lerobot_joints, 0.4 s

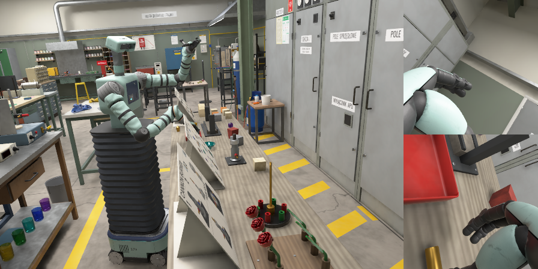R joints 35 17 -48 104 38 -95 46, 455 -16 61, 19 -23 -95, 78 63 0, 43, tips 13 11 105, 20 67 105, 5 67 105. L joints 70 48 -19 102 -94 35 -116, 476 47 641, -18 -98 9, -93 15 -33, 81, tips 13 10 103, 20 -89 104, 5 -89 105. Torso joints 341. Base. Camera 821 -1763 629, -17 94 -30, 99 15 -8
{"right_j1.pos": 35.3, "right_j2.pos": 17.5, "right_j3.pos": -47.8, "right_j4.pos": 103.5, "right_j5.pos": 37.7, "right_j6.pos": -94.7, "right_j7.pos": 45.9, "right_grip.pos": 53, "right_thumb_x.pos": 12.6, "right_thumb_y.pos": 11.2, "right_thumb_z.pos": 104.7, "right_index_x.pos": 20.1, "right_index_y.pos": 66.7, "right_index_z.pos": 105.5, "right_middle_x.pos": 5.3, "right_middle_y.pos": 66.5, "right_middle_z.pos": 105.4, "left_j1.pos": 69.7, "left_j2.pos": 48.0, "left_j3.pos": -19.1, "left_j4.pos": 101.8, "left_j5.pos": -94.5, "left_j6.pos": 34.6, "left_j7.pos": -115.8, "left_grip.pos": 100, "left_thumb_x.pos": 12.7, "left_thumb_y.pos": 10.3, "left_thumb_z.pos": 103.3, "left_index_x.pos": 19.8, "left_index_y.pos": -88.9, "left_index_z.pos": 104.3, "left_middle_x.pos": 5.3, "left_middle_y.pos": -89.4, "left_middle_z.pos": 105.3, "t1.pos": 341.2, "forward.pos": 0.0, "left.pos": 0.0, "turn_left.pos": 0.0}

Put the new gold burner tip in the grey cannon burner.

{"right_j1.pos": 34.4, "right_j2.pos": 2.1, "right_j3.pos": -45.5, "right_j4.pos": 94.0, "right_j5.pos": 26.3, "right_j6.pos": -120.2, "right_j7.pos": 74.3, "right_grip.pos": 47, "right_thumb_x.pos": 12.7, "right_thumb_y.pos": 13.0, "right_thumb_z.pos": 104.2, "right_index_x.pos": 20.0, "right_index_y.pos": 66.2, "right_index_z.pos": 105.0, "right_middle_x.pos": 5.3, "right_middle_y.pos": 66.2, "right_middle_z.pos": 104.9, "left_j1.pos": 69.5, "left_j2.pos": 47.9, "left_j3.pos": -19.1, "left_j4.pos": 101.9, "left_j5.pos": -94.5, "left_j6.pos": 34.5, "left_j7.pos": -115.9, "left_grip.pos": 100, "left_thumb_x.pos": 12.7, "left_thumb_y.pos": 10.2, "left_thumb_z.pos": 103.3, "left_index_x.pos": 19.8, "left_index_y.pos": -89.0, "left_index_z.pos": 104.3, "left_middle_x.pos": 5.4, "left_middle_y.pos": -89.5, "left_middle_z.pos": 105.3, "t1.pos": 342.4, "forward.pos": 0.0, "left.pos": 0.0, "turn_left.pos": 0.0}
